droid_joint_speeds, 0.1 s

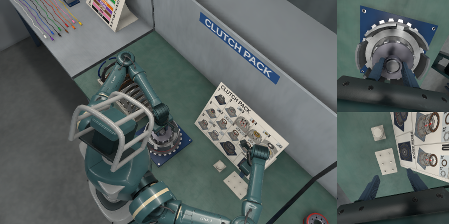R joints 100 55 -100 94 -85 89 -55, 488 -300 1021, 0 -1 -100, 100 7 0, 68. L joints 90 38 -100 133 -96 84 8, 301 111 956, 0 2 -100, -100 -5 0, 42. Torso joints 430. Base. Camera -36 -442 2328, 27 40 -88, 82 -58 -1

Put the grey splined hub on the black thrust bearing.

[0.00, -0.01, 0.00, -0.01, 0.00, 0.00, 0.00, 0.38, -0.05, 0.01, -0.03, -0.02, -0.07, -0.03, -0.01, 0.41, 0.001, 0.000, 0.000, 0.00]
